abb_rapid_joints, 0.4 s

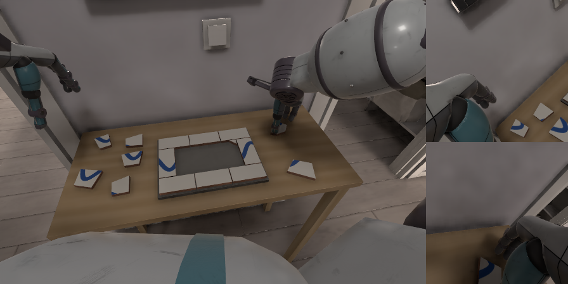R joints -26 127 28 110 52 -54 108, 742 -419 31, 1 0 -100, 81 -58 0, 71, tips 22 13 154, 30 104 155, 6 103 155. L joints 90 55 -43 141 56 -105 66, 572 185 224, 0 0 -100, -100 0 0, 119, tips 21 14 152, 30 -130 154, 6 -130 154. Torso joints 380. Camera 153 -208 525, 70 4 -71, 4 -100 -1
T_ROB_R: MoveAbsJ [-25.5,127.2,27.9,109.9,52.4,-54.0,108.2], vmax, fine, tool0;
T_ROB_R: g_MoveTo 70.6;
T_ROB_R: Set_thumb [22.0,12.6,153.7];
T_ROB_R: Set_index [29.7,103.8,154.9];
T_ROB_R: Set_middle [5.9,103.3,154.5];
T_ROB_L: MoveAbsJ [89.6,54.7,-42.9,140.7,56.4,-105.0,65.7], vmax, fine, tool0;
T_ROB_L: g_MoveTo 119.0;
T_ROB_L: Set_thumb [21.4,13.5,151.9];
T_ROB_L: Set_index [29.9,-129.6,153.6];
T_ROB_L: Set_middle [5.8,-130.1,154.5];
Set_torso [379.6];

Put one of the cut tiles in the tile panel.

T_ROB_R: MoveAbsJ [-22.2,126.5,27.6,112.5,53.7,-54.2,105.0], vmax, fine, tool0;
T_ROB_R: g_MoveTo 70.8;
T_ROB_R: Set_thumb [21.0,12.5,153.7];
T_ROB_R: Set_index [29.7,104.3,154.9];
T_ROB_R: Set_middle [5.9,103.1,154.5];
T_ROB_L: MoveAbsJ [89.6,54.6,-43.0,140.6,56.3,-105.0,65.7], vmax, fine, tool0;
